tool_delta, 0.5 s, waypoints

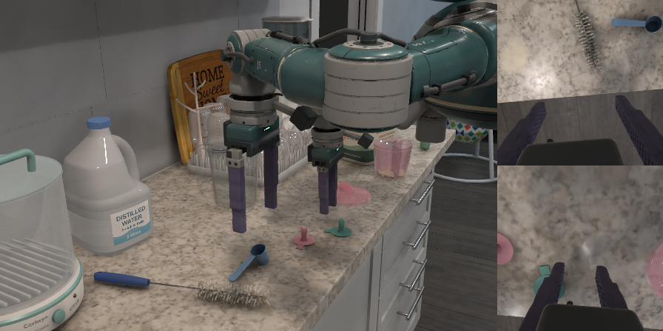R 160 481 1062, 3 100 -2, 50 0 87, 36. L 1 327 706, 0 100 0, 51 0 86, 80. Camera 520, -1 34 94, 100 3 0

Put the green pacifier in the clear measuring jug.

R455461497499480496500 L500500500
